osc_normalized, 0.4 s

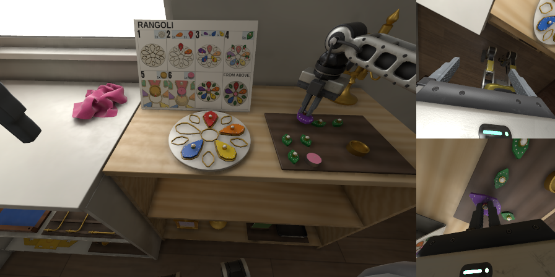R 495 -406 62, 0 0 -100, -85 -52 0, 12. L 282 219 264, 0 0 -100, 0 -100 0, 110. Base. Head -10 46. Camera 119 -14 385, 68 -12 -72, -17 -98 0

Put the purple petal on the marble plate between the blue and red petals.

[0.025, 0.332, 0.052, 0.002, -0.001, -0.381, 1.00, 0.000, 0.000, 0.000, 0.000, 0.000, 0.000, -1.00, 0.000, 0.000, 0.000, 0.000, 0.000]
